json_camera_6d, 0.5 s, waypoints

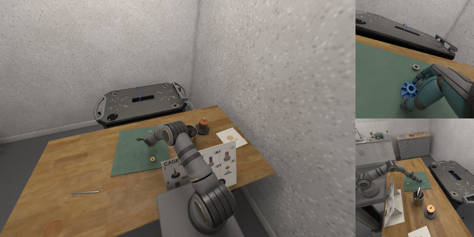R -229 168 948, -38 59 71, 21 -70 69, 30, tips 13 10 105, 13 68 105, 5 37 62. Base. Camera 817, 0 -71 -71
{"arm": {"position": [-0.229, 0.168, 0.948], "rotation": [-0.902, -0.409, -0.141, 0.210, -0.698, 0.685], "gripper": 0.030, "thumb": [0.013, 0.010, 0.105], "index": [0.013, 0.068, 0.105], "middle": [0.005, 0.037, 0.062]}, "base": [0.000, 0.000, 0.000]}

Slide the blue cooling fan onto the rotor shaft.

{"arm": {"position": [-0.229, 0.168, 0.948], "rotation": [-0.902, -0.409, -0.141, 0.209, -0.698, 0.685], "gripper": 0.019, "thumb": [0.013, 0.017, 0.105], "index": [0.013, 0.058, 0.105], "middle": [0.005, 0.037, 0.062]}, "base": [0.000, 0.000, 0.000]}
